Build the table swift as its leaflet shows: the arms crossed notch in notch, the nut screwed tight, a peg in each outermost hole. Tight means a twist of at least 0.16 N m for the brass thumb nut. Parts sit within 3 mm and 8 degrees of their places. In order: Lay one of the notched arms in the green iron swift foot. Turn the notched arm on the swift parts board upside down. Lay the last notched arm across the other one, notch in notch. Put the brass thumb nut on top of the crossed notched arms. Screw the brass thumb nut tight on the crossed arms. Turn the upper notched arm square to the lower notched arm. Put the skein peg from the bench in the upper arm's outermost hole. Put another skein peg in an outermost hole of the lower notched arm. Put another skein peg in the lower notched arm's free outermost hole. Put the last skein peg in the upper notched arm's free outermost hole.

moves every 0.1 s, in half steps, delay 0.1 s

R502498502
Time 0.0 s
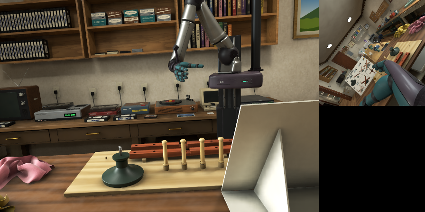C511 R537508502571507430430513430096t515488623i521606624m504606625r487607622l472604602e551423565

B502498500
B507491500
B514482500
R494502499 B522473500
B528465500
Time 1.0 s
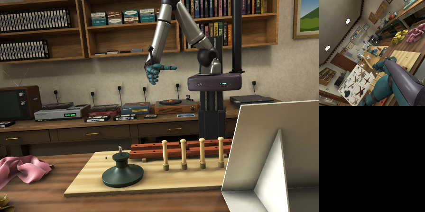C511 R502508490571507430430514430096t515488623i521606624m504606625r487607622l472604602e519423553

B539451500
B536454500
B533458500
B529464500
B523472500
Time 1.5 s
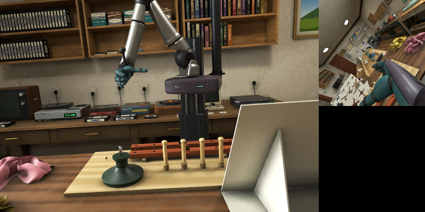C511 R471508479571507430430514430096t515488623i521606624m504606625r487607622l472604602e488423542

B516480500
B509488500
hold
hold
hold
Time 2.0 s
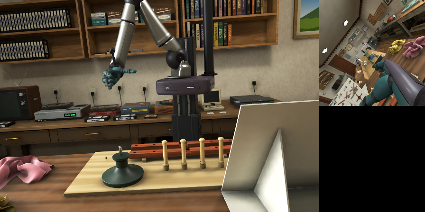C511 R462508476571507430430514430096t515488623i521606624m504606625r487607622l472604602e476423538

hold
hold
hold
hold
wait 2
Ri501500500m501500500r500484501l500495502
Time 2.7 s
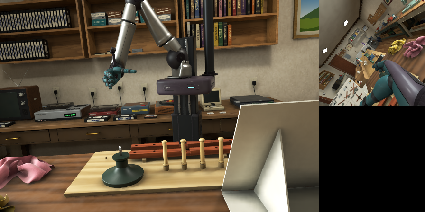C511 R462508476571507430430514430096t515488623i521606624m504606625r487607622l472604602e476423538

Ri502500500r500456492l502471507
Ri502500500m502500500r502438465l506442491
Rr503453448l507442463
Rr502480458l505468455
Rr501497481l501493468
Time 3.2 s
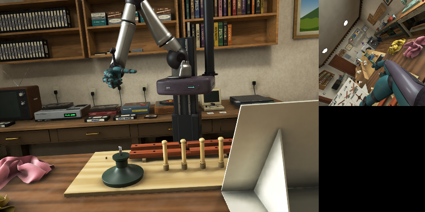C511 R462508476571507430430514430096t515488623i523606624m506606625r490540579l479539582e476423538

Rl500500490
Rr500500498l501500498
R504500501r500500498l501500498
R510502500502496498500r500500498
R521506495505490497500r500500498
R535510493509484493500l500501499
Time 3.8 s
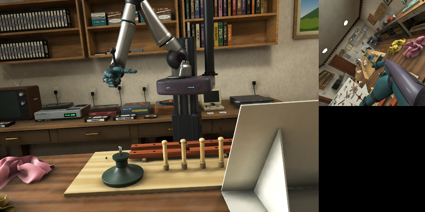C511 R462508476571507430430514430096t515488623i523606624m506606625r490539568l479538561e476423538

R550514492514478490500r500501499
R564518492518470489500
R576522494522464487500
R585528499529460486500
R594534507534456487500
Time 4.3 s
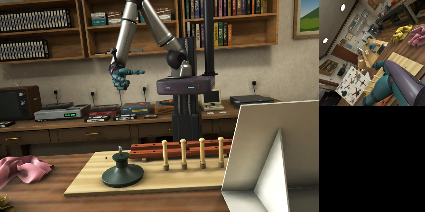C511 R474512474583507445446527421096t515488623i523606624m506606625r490540566l479539560e478422535

R599538514540452490500
R601542524544448493500
R602544536549444496500
R596548548555442501500e527494468
R586550558557440509500e531494469
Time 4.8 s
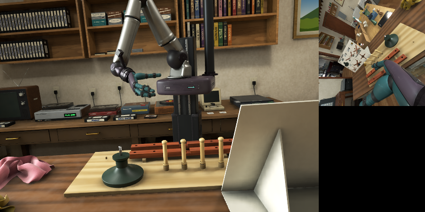C511 R496521479598511482479555419096t515488623i523606624m506606625r490540566l479539560e482422528

R572552568558440517500e535494469
R555552574559440526500e542492466
R536550577557440535500e544492466
R515548573552440545500e548492467
R494546566546440552500e549492469
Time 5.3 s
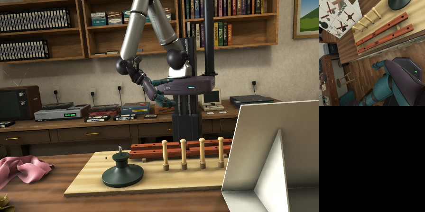C511 R511533496592520533500586448096t515488623i523606624m506606625r490540566l479539560e490420521

R475542553539442559500e551494472
R463534539530442564500e552492476
R458526522522442566500e554492480
R459518504516442567500e555492482
R464512484507444568500e555494484
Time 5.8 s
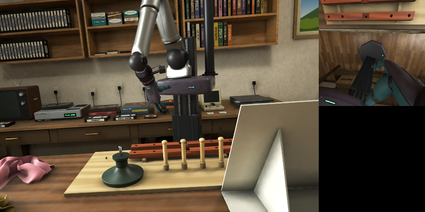C511 R505542508555537575478593471096t515488623i523606624m506606625r490540566l479539560e501419515

R469504467498446566500e556494489
R478500448488448563500e554492492
R487494431476448559500e553494496
R499492415469448554500e551494498
R515488405463448545500e548494502
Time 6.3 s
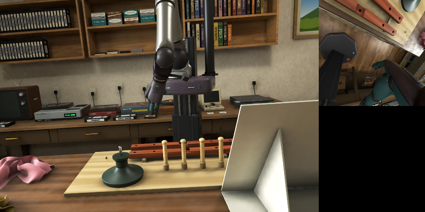C511 R496544500499552585450573454096t515488623i523606624m506606625r490540566l479539560e512417512

R530486399458450538500e544496503
R547482398455452529500e541494507
R560482402454454521500e540496506
R571480408455456513500e537494508
R580480418458458508500e533496509
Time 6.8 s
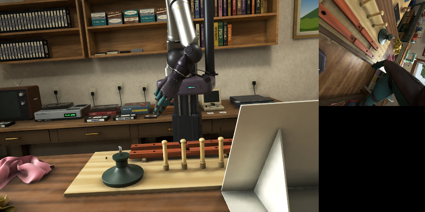C511 R502542477454569557457539419096t515488623i523606624m506606625r490540566l479539560e522416513

R583478426461460502500e529496509
R583480438466464499500e525496510
R581480450468466497500e523496510
R575482461474472496500
R565484472479476495500
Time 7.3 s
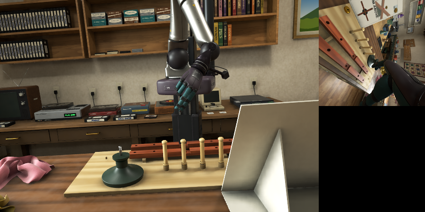C511 R519538459441578520484512402096t515488623i523606624m506606625r490540566l479539560e528416515

R552488480485482494500
R538492488489486494500
R523494494492490497500
hold
hold
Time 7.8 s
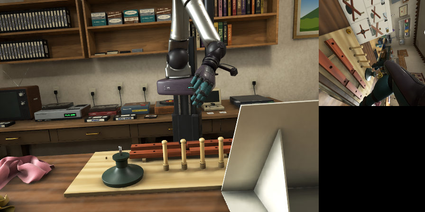C511 R531536453442582502498501400096t515488623i523606624m506606625r490540566l479539560e531415516

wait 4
R497498504
R497498506
hold
hold
hold
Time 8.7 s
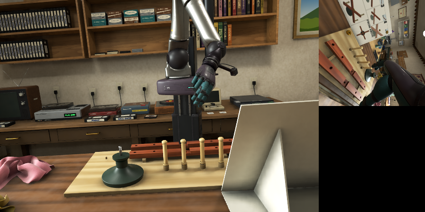C511 R531535453443582501499500400096t515488623i523606624m506606625r490540566l479539560e531415516

hold
R500506502e500508498
R500520502e500522498
R500538502e500538498
R498552502e503550494
R498560502e504556488
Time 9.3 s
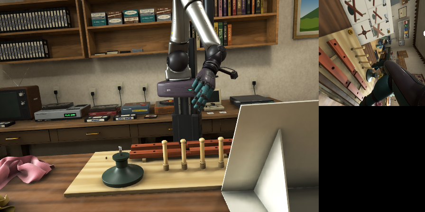C511 R531540453443582501499500400096t515488623i523606624m506606625r490540566l479539560e531418516

R498558502e504554490
R499552504e501552496
R499548504e500550500
R499548504e500550500
R498546502e500548502
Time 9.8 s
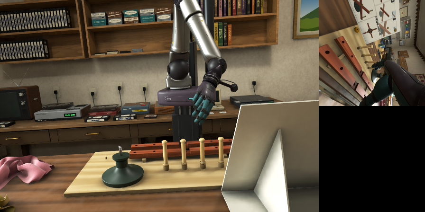C511 R531553453442582501499500400096t515488623i523606624m506606625r490540566l479539560e531430514

R498546502e500548502
R498540502e499546508
R500528502e496538514
hold
hold
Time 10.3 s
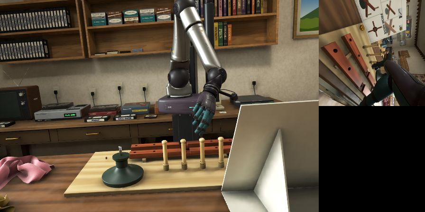C511 R531561453443582501499500400096t515488623i523606624m506606625r490540566l479539560e531440516

hold
hold
hold
R488528502t500510501i500486501m500489500
R477554502t500512501i500485501m500488500
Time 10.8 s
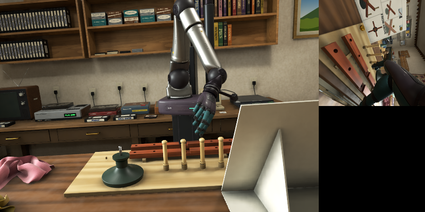C511 R531562453443582501499500400096t515488623i523605624m506606625r490540566l479539560e531441516

R473570502t500514501i500487500m500488500
R480564501t500512500i501489500m500488500
R486552502t500512500i501488500m500488500
R491542503t500512500i500488500m500488500
R495526503t500511500i500495500m500489500
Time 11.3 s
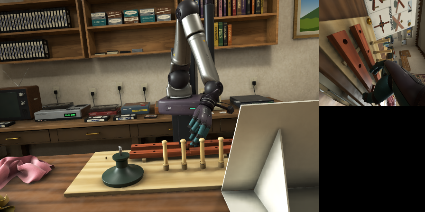C511 R527575453442582501499500400059t515509624i524581625m506584625r490540566l479539560e533448505

Rt500503500i500496500m500495500
Rt500502500m500496500
Rt500499500i500499500m500499500
Rt500507499i499497499m500496499r500500499l500500499
Rt500505500i500495500m500495500
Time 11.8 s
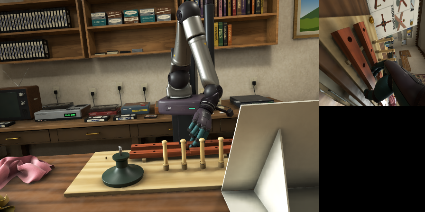C511 R527577453442582501499500400045t515516624i524576625m506576625r490540566l479539560e534450502

Rt500505500m500495500
Rt500503500i500496500m500496500
Rt500504500i500495500m500495500l500500501
Rt500504500i500495500m500495500
Rt500504500i500495500m500495500
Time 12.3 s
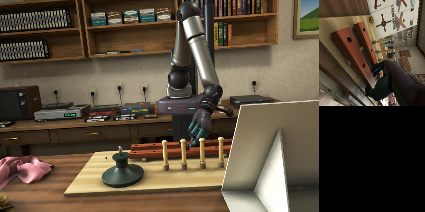C511 R527577453442582501499500400030t515523624i524568625m506568625r490540566l479539559e534450502

Rt500501500i500498500m500498500
Rt501512497i499495498m500495498r500500499l500500499
Rt502525492i498489496m500489495r500500497l501500497
Rt503533487i498484494m499485493
Rt503531488i498484495r500500497l501500497
Rt503531488m499484493r500500497l501500497
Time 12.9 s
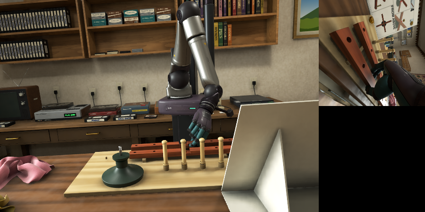C511 R527578453442582501499500400024t515527624i524566625m506566625r490540563l479539557e534450502

R498496502i498483495
R498482502r500500497l500500498
R498466502
R500448502r500501497l500500498
R500438502498500500500
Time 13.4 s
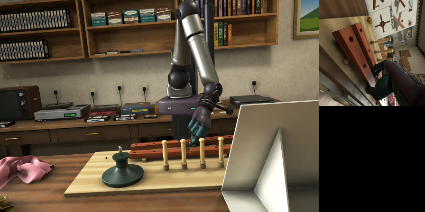C511 R526574453443582501499500400024t516527624i524566625m506566625r491540559l479539554e533448504

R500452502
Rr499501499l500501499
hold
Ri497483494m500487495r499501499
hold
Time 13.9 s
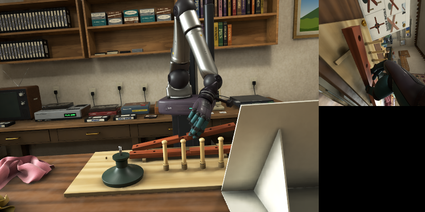C511 R527567453443582500499500400023t516527624i524566625m505564624r490541557l479540552e531443512

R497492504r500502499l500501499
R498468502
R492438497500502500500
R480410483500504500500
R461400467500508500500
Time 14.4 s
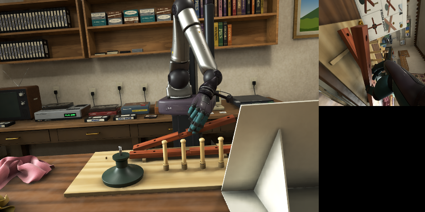C511 R526561452443582501498500400023t516528624i524566625m505565625r490543556l478541551e530441516

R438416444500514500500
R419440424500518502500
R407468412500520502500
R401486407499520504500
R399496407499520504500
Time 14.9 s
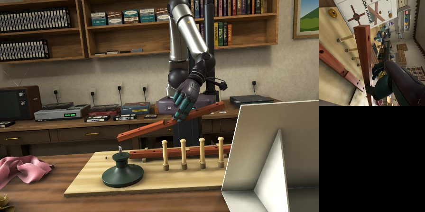C511 R511546438443582508486500401023t515528624i524566625m505565625r490543556l478541551e525439523

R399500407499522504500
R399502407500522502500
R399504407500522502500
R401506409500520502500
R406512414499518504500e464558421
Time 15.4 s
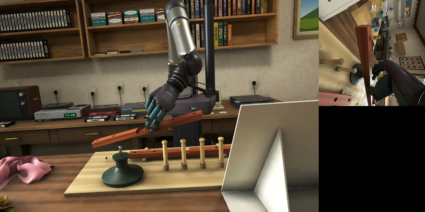C511 R489547417443580518470501405023t515528624i524566625m505565625r490543556l478541551e520447506

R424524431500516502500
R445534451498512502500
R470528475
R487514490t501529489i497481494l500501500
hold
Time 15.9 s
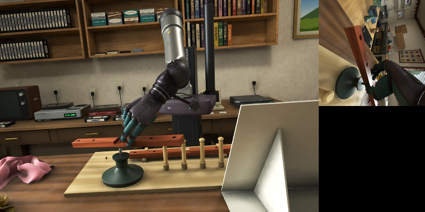C511 R475552404444580524460500408023t516528624i524566626m505564625r490543556l478541551e514458492

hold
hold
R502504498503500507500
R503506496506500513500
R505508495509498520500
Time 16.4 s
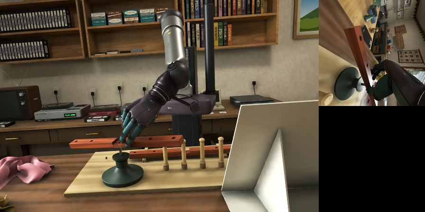C511 R475552404442578525460500408023t514528623i523566626m505565625r490543556l478542551e515459491

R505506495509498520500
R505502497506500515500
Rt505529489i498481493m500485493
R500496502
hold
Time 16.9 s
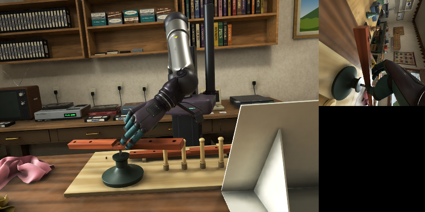C511 R475553402434570528460500408023t513528623i523566626m506565625r490543556l478542551e519463487

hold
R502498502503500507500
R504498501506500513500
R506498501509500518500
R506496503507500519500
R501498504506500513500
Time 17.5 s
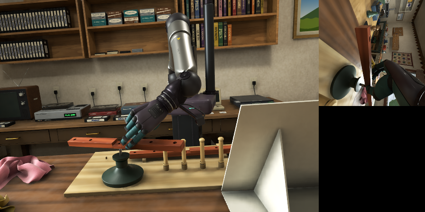C511 R475553402430565530461500408023t514528623i523566626m506565625r490543556l478542551e521464485

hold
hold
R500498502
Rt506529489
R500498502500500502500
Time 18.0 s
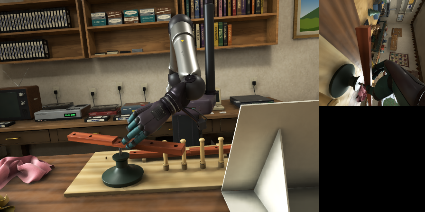C511 R476553403427560532461500408023t514528623i523566626m506565625r490543556l478542551e523466484

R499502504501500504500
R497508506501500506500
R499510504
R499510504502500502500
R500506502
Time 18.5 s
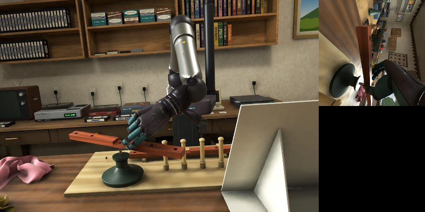C511 R476554403425558532461499408023t516528624i523566626m506564625r490543556l478542551e524467483

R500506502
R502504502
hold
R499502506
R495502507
